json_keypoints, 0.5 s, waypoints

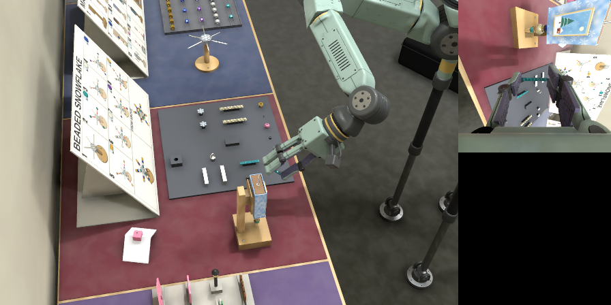R 728 265 111, 73 0 -68, 68 0 73, 49. Base. Camera 980 1059 1110, -11 -65 -75, -98 17 0
{"arm": {"points": [640.7, 266.0, 192.5, 704.7, 265.6, 85.3, 752.0, 265.4, 136.0]}, "base": [0.0, 0.0, 0.000]}

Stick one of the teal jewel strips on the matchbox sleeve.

{"arm": {"points": [613.6, 337.3, 159.7, 722.2, 336.4, 99.1, 737.9, 336.4, 162.9]}}
